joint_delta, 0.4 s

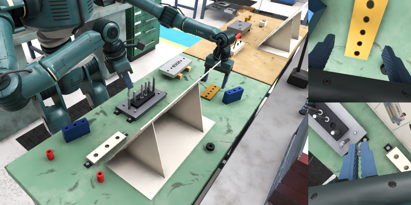R joints 64 28 -69 118 -115 91 23, 399 -24 173, 17 25 -95, 85 -53 1, 7. L joints 55 36 -46 58 -125 92 -77, 569 360 57, 0 0 -100, -100 -3 0, 76. Torso joints 480. Base. Camera 858 -526 644, -44 64 -63, 80 60 5

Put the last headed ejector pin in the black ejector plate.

R518398467451514493426493
